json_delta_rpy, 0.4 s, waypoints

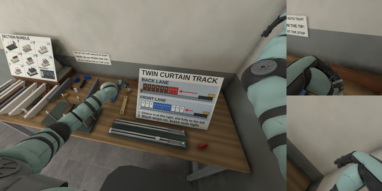R 619 -363 442, 0 0 -100, 100 0 0, 81, tips 13 -10 103, 18 89 104, 3 89 105. L 632 232 82, 45 -59 -67, -80 -60 0, 1, tips 13 -31 104, 17 -46 105, 3 -45 105. Base. Head 12 46. Camera 94 18 624, 65 14 -75, 20 -98 -1

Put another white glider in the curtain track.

{"right": {"position": {"x": 1.4, "y": -1.5, "z": -1.2}}, "left": {"position": {"x": -43.1, "y": 6.9, "z": 11.3}, "rotation": {"roll": 0.2, "pitch": -0.4, "yaw": -2.7}, "grip": 0.00, "thumb": {"thumb_x": 0.4, "thumb_y": -5.3, "thumb_z": -1.8}, "index": {"index_x": -0.4, "index_y": 4.6, "index_z": -1.8}, "middle": {"middle_x": 0.2, "middle_y": 1.9, "middle_z": -0.4}}, "head": {"pan": 0.2, "tilt": -0.1}}
